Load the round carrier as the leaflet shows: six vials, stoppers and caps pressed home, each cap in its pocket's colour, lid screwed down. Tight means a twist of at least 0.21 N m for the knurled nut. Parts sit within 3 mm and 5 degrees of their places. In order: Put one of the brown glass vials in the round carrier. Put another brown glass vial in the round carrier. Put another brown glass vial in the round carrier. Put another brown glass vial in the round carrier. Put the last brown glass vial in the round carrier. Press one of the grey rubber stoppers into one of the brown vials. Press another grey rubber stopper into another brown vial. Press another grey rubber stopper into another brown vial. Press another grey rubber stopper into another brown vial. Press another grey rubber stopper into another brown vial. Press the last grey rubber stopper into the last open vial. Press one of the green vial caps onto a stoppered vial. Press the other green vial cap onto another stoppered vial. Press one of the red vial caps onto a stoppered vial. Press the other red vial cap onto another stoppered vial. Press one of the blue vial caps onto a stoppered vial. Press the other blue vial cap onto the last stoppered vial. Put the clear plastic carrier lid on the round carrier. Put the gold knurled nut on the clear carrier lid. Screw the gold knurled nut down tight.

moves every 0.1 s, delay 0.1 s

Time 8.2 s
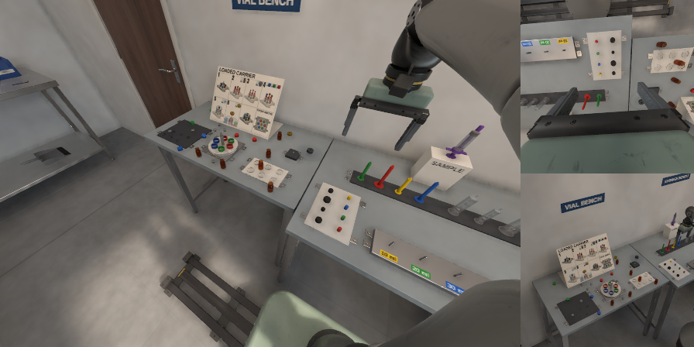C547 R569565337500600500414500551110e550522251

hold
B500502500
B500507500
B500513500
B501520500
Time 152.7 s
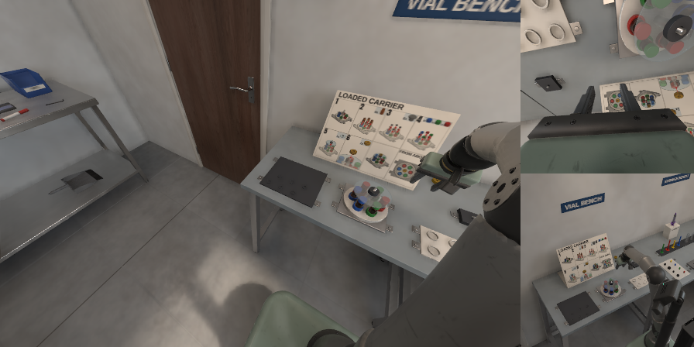C547 R634608338519594530418498557046e558526263

R548512512502487498500
R547513513502488498500
R546514515502488499500
R545516517502488499500
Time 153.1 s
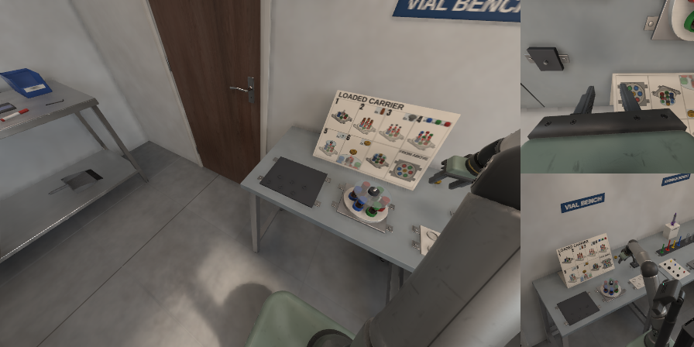C547 R656613343514593535409499541046e574535275

R544518518502488499500
R541519521502488499500
R537521524502488499500
R531523526502488499500
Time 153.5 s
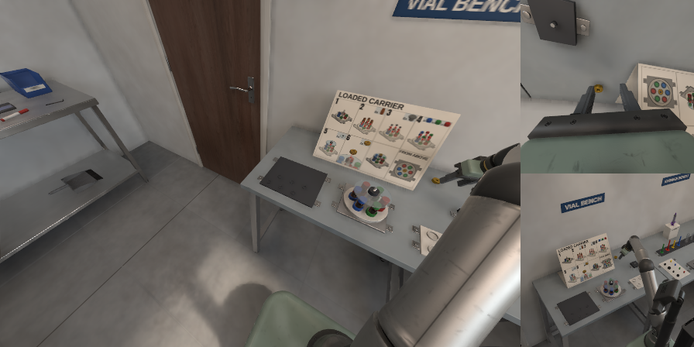C547 R676621351508592539403499523046e594551283

R522522526502489499500
R511519525502490499500
R503512519501493499500
R500506508
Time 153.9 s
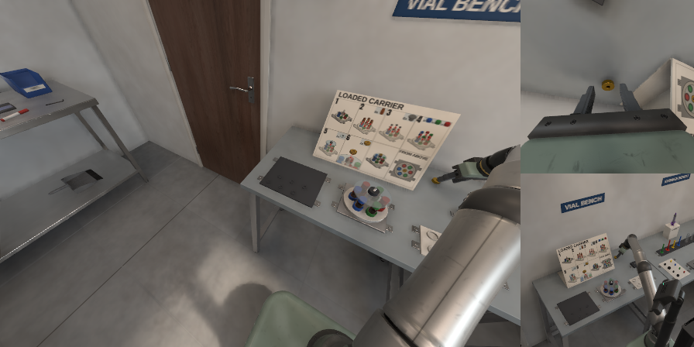C547 R686631362502591542400499505046e609571288

hold
hold
hold
R500507504
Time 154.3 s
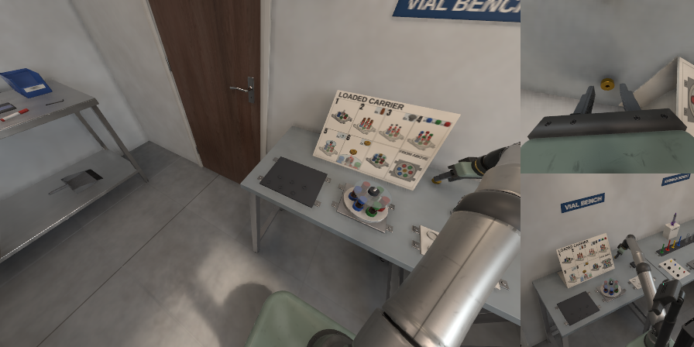C547 R686632364501591542400500503046e610574289

R500514507
R500514507
R500508504
R500504502
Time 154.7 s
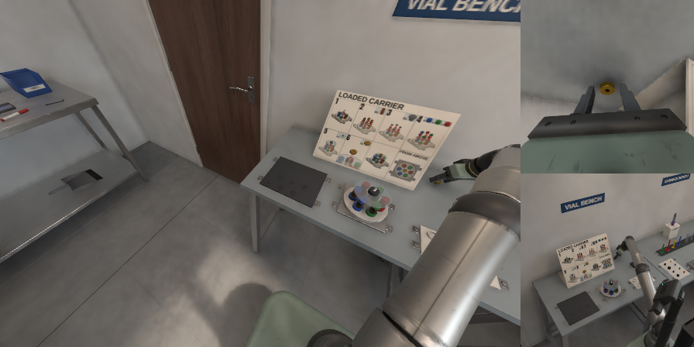C547 R686636366501591542400500503046e611577290

hold
hold
R500500500
R500500500500500500474
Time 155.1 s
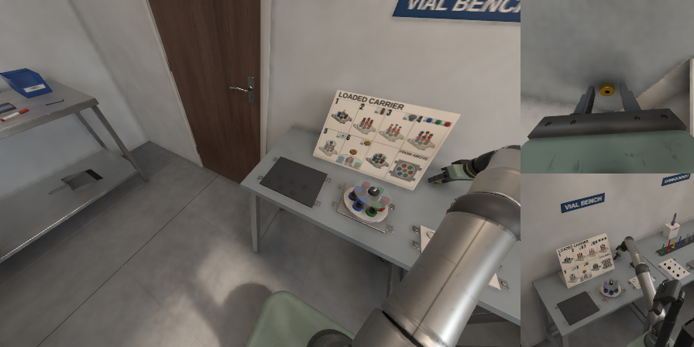C547 R686638367501591542400500503046e611577291

hold
hold
hold
R500499499
R499492498500500500491
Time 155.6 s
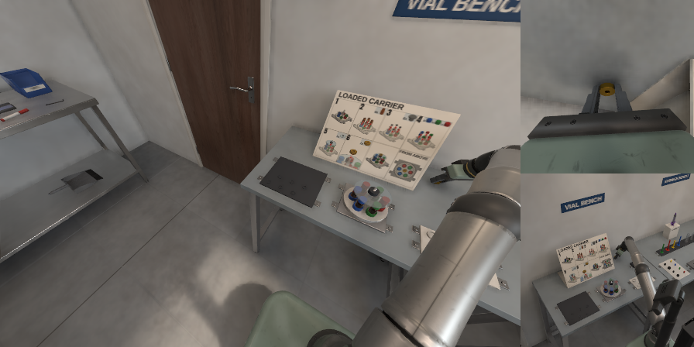C547 R686637367501591542400500503027e611577291

R497484495500498500500
R489482486500492500500
R480483479500486500500
R472482476500483500500e483464487
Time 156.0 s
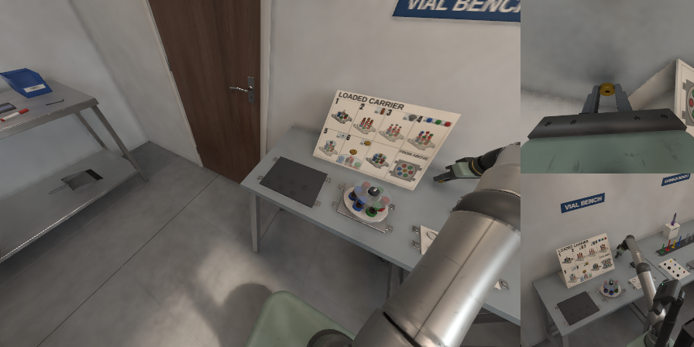C547 R683632364499591542400500497027e609572288

R467482477500481500500
R464482478500481500500
R463482478499481500500
R462483480499480501500
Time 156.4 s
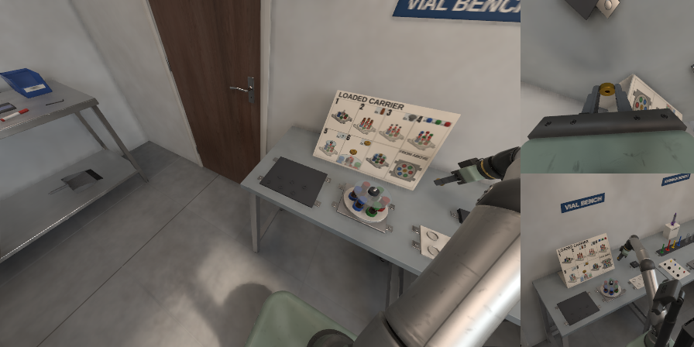C547 R669624354488590541405501470027e601555282

R461483481499480501500
R461484482500481500500
R460484482500481500500
R460485483499481501500
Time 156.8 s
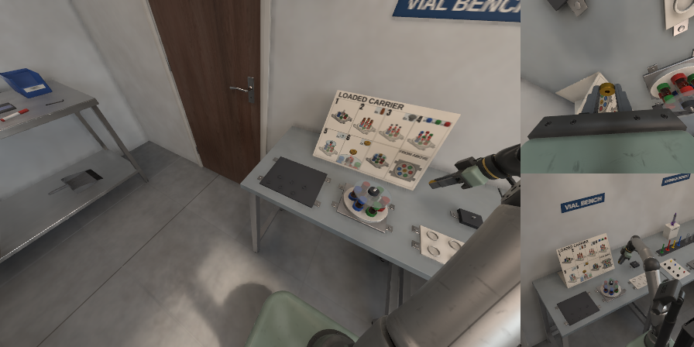C547 R652617345477591535418501443027e593544274

R460485484499481501500
R459486486499480500500
R459487487499480500500
R458488488500481500500
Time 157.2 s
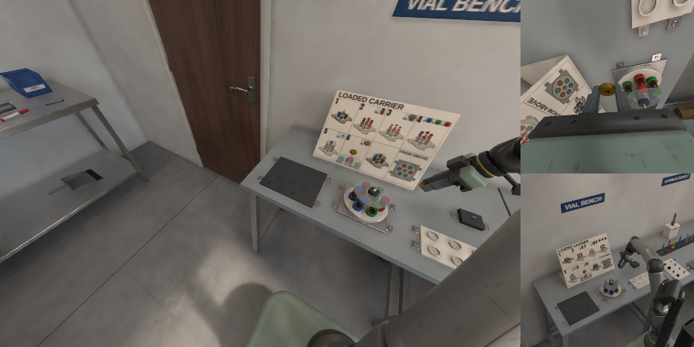C547 R634610338467591527438501422027e584536268

R457488489500481500500
R457490492499481501500
R458493496499481501500
R459497501500481500500
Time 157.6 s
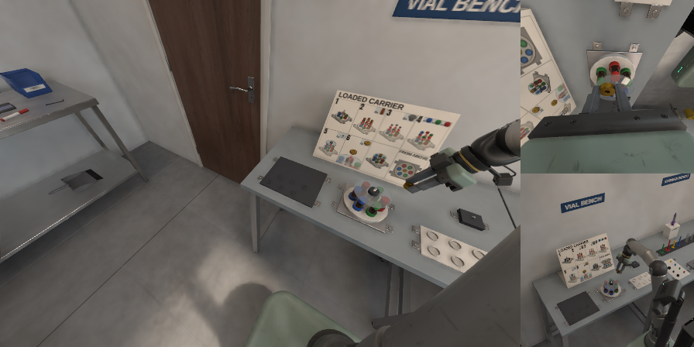C547 R615605333461591516463500407027e575530263

R462501506500482500500
R473507511500484500500
R484509513500487500500
R493506508500492501500
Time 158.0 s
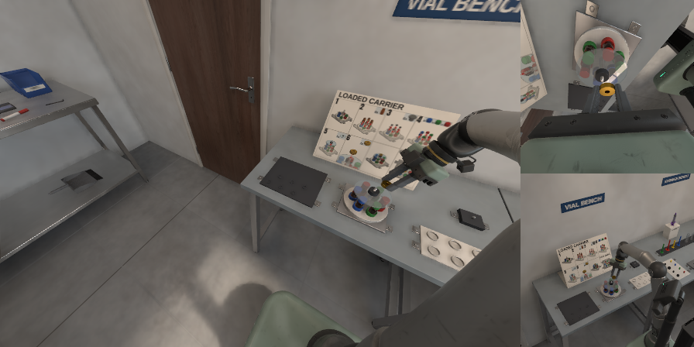C547 R599606336458591504490500400027e571529263

R498502503
hold
hold
R501503500
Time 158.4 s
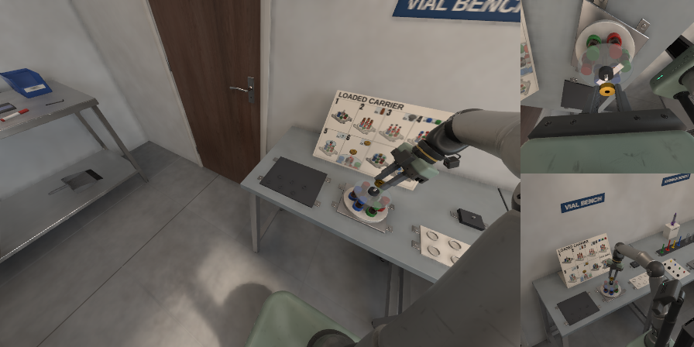C547 R597608338457590501498500400027e572530266

R501506501
R501507501
R500507500
R500508500
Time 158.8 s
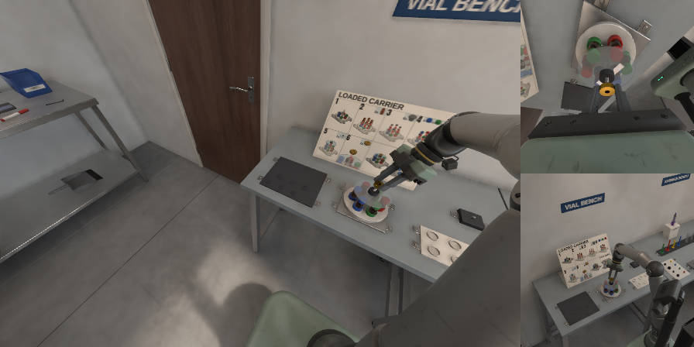C547 R597610338457590501497500400027e573531266

R500509500e498501504
R500506500
R501502500500500499500
hold
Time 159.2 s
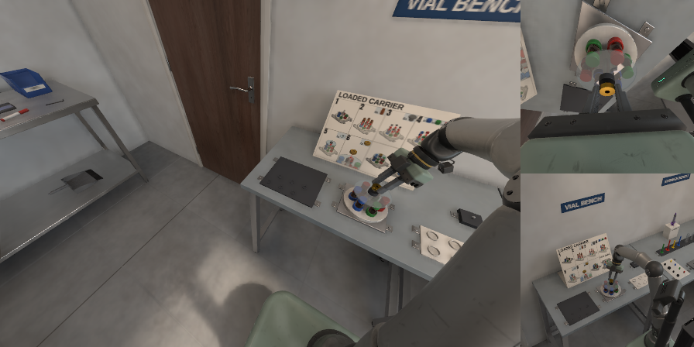C547 R597613338457590501497500400027e572531268

hold
R501501500
R501501500500500499515
R501501500500500499512
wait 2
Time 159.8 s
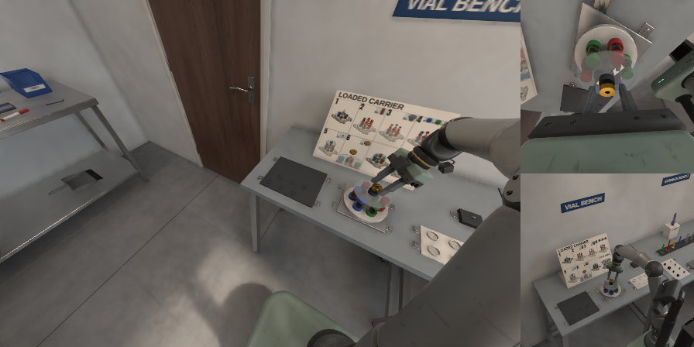C547 R597613338458591501497500400039e572531268

R500499500500500499500
R500499500500500492500
R500499500499500485500
R499499500499500482500
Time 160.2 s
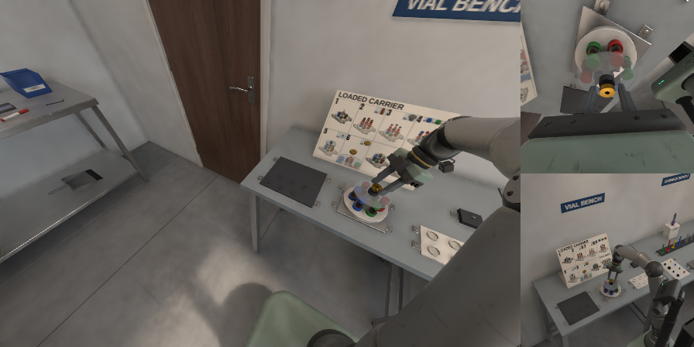C547 R597613338463593501497500400039e570530267

R500499500500500481500
R500498500500500481500
R500498500500500482500
R500501500500500489500
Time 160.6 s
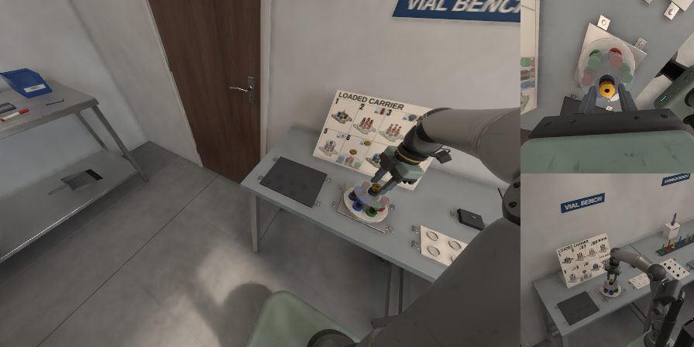C547 R597612338490600500497500400039e562526262

R500503499
R501503500
hold
R500500500500500500480
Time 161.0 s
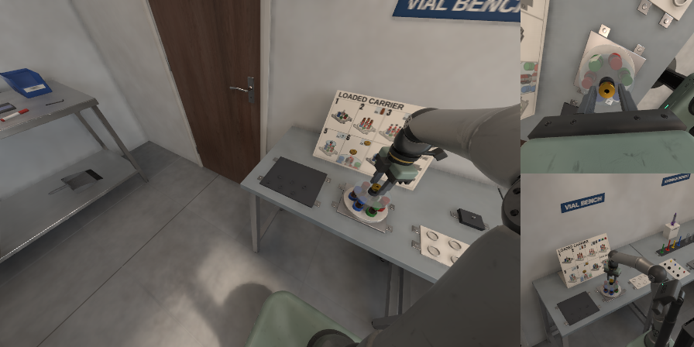C547 R597613338500600500497500400039e560526261

hold
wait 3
R500501500500500500491
R500502500
hold
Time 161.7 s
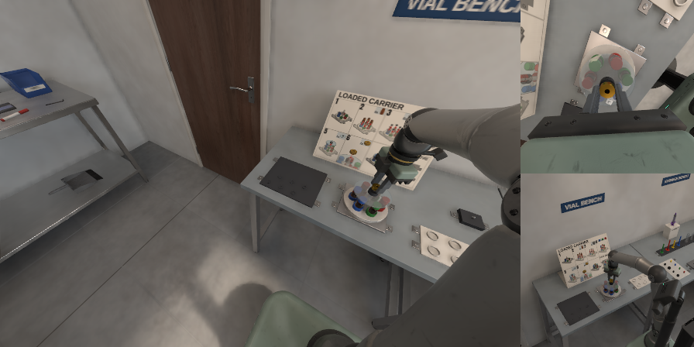C547 R598613338500600500497500400027e560526261

hold
R500502500500523500500
R500502500500545500500
R500502500500552500500
R500502500500552500500
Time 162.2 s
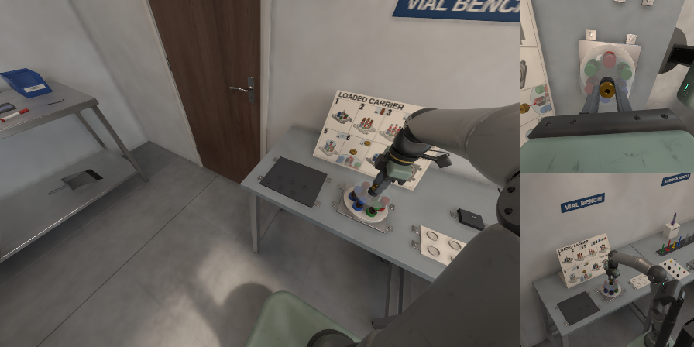C547 R597613338500600500455500411027e559526261

R500502500500552500500
R500502500500553500500
R500502500500553500500
R500502500500553501500
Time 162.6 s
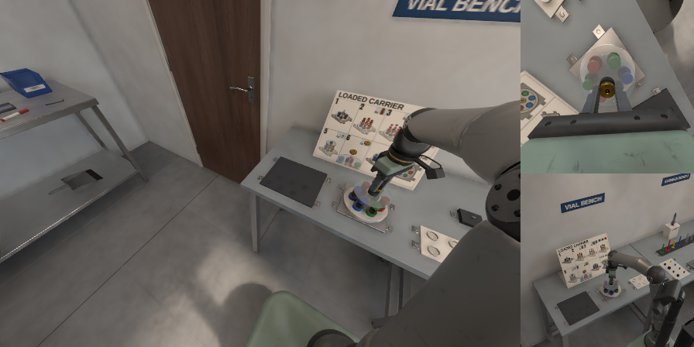C547 R597613338500600500404500470027e558526262

R500502500500553500500
R500502500500553500500
R500502500501553500500
R500502500500553500500
